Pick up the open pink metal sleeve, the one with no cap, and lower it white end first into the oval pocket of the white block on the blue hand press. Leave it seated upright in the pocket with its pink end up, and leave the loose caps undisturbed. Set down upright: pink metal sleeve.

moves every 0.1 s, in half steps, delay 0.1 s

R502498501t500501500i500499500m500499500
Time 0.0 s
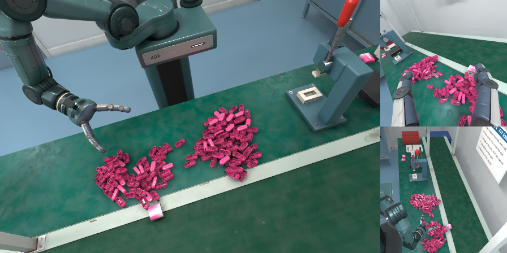C556 R436616331585535460451523416106t500437622i510562623m490562623e405543370

R506504492501504504500t500509500i500491500m500491500
R514514480504508507500t500512500i500488500m500488500
R522526464507514511500t500511499i500489499m500489499
R530536452510518516500t500508499i500490499m500490499
R535546438513524522500t500506500i500489500m500489500
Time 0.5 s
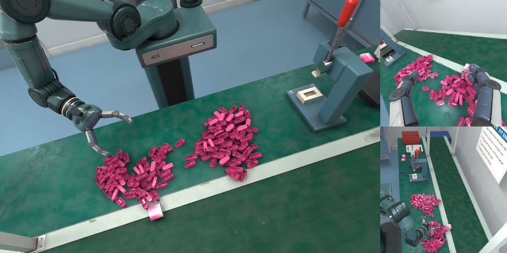C556 R440621323577544454441522422083t500450622i510548623m490548623e411543365

R541554429516530525500t500506500i500495500m500495500
R542562426517534527500t500506500i500495500m500495500
R539564429517536529500t500507500i500495500m500495500
R533564437517536529500t500499500i500497500m500497500
R528560446517534529500t500508501i500490500m500490500
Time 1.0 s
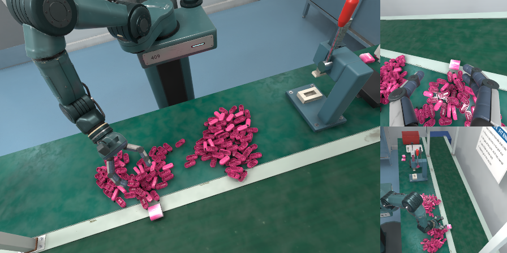C556 R449637305552565444419516444067t500458622i510540623m490540623e426545354

R525554457516530525500t500502500i500499500m500499500
R518546465513526522500t500503500
R514538472510522518500
R509532477508518517500
R507524484507514513500
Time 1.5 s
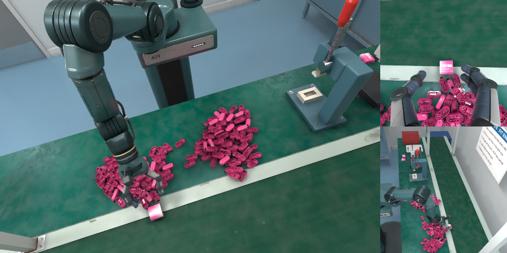C556 R455652294521581445405503468062t500461623i510538623m490538623e447552344

R506516490504510509500
R503510495503506505500
R500504498500504502500
R498500500
hold
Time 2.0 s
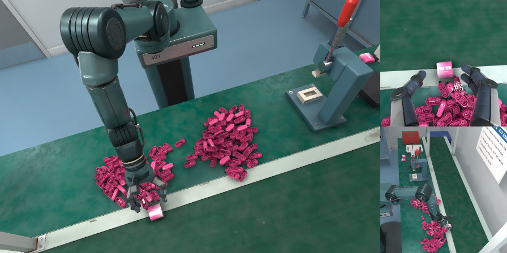C556 R455655292515583446404500473062t500461623i510538623m490538623e451554342

R500498502
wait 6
R499498502
hold
hold
hold
hold
R500498502
Re512506506
hold
Re515506511
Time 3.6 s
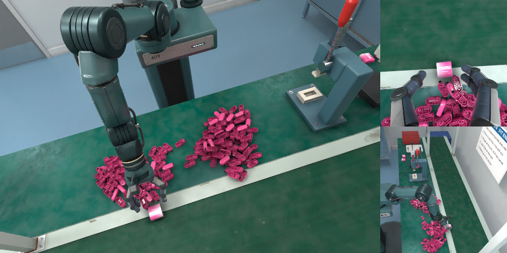C556 R455655292515583446404500474062t500461623i510538623m490538623e452554343

Re518508514
Re518506516
Re516508515
Re513512511
Re513508513
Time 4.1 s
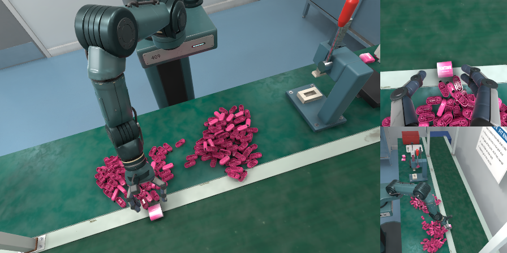C556 R455655292515583446404500473062t500461623i510538623m490538623e456556347

Re516510517
hold
Re514510515
Re517514519
Re514516515
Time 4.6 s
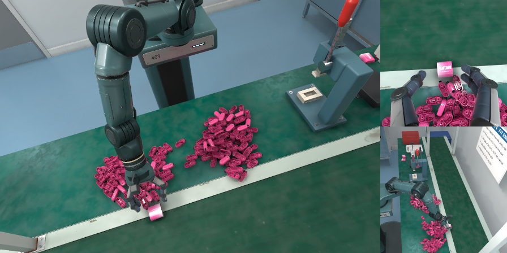C556 R455655292515583446404500473062t500461623i510538623m490538623e459558350

Re514514517
R498500500500500502500t500501500i500497500m500497500e513514513
R499506496509498504500t500503500i500496500m500496500e506510492
R499512488518496506500
R499518486523496509500t500501500i500499500m500499500
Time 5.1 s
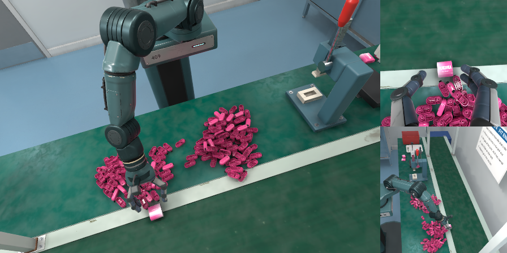C556 R456655292514584448404500473059t500462623i510536623m490536623e462562353

R500518490525496509500t500506499i500495500m500495500
R499518494525496509500t500500499i500499500m500499500
R500518498523496509500t500501500
R502520500519496510500t500499500i500502500m500502500
R502526500514496507500
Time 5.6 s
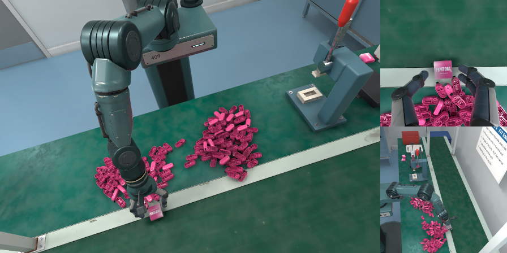C556 R455661289507595471405497468053t500465622i510533623m490533623e457561339

R502526500509498504500i500501500m500501500
R500522502
R499514502
hold
hold
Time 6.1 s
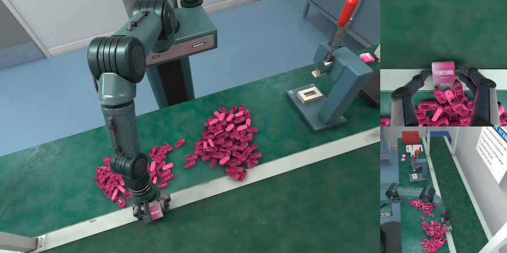C556 R456667289504597476406496467054t500465622i510534623m490534623e458566338

hold
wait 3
R500500502t500505500i500495500m500495500
R500500500
Rt500505500i500495500m500495500
Rt500505500i500495500m500495500
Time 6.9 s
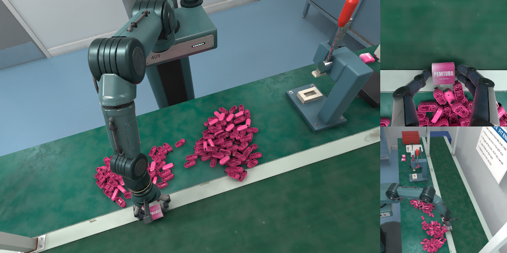C556 R456667289505597476406496467046t500469622i510530623m490530623e458567337

Rt500505500i500495500m500495500
R500498502t500505500i500495500m500495500
Rt500505500i500495500m500495500
Rt500505500i500495500m500495500
Rt500505500i500495500m500495500
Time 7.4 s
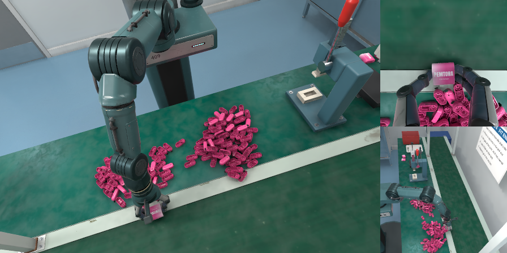C556 R456667289505597476406496467032t500477622i510523623m490523623e458567337

Rt500505500i500495500m500495500
Rt500505500i500495500m500495500
Rt500501500i500495500m500499500
Rt500503499i500498499m500497499
Rt500507498i500496498m500494498
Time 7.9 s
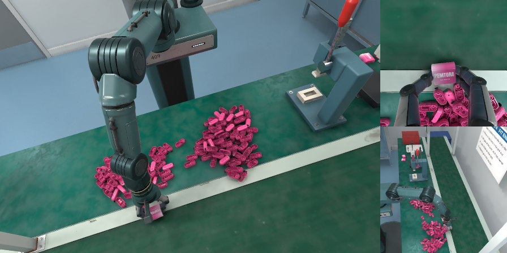C556 R456667289505597476406496467025t500479623i510519624m490520624e458567337

Rt500510497i500494498m500492498
hold
R499496502t500509497i500494498m500491497
R499482502i500493498m500490497
R497466505496500499500
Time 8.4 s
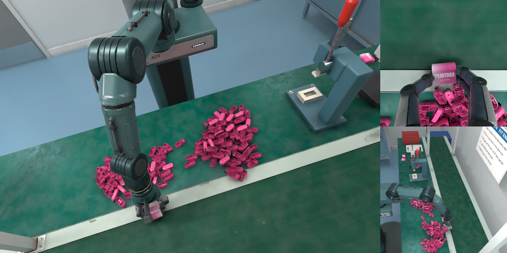C556 R456666289505597476406496467022t500482621i510519623m490520624e458565338

R498460511490504494500
R495460515488510491500
R493466516488510491500
R494472518488510494500
R494478518491508496500
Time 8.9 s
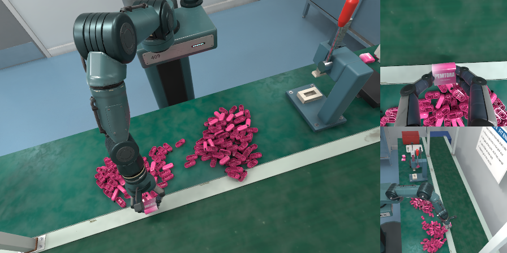C556 R455656292508593465403499474022t500483621i510518623m490520624e456554342

R496484517493506496500
R497490513
R497494507
hold
hold
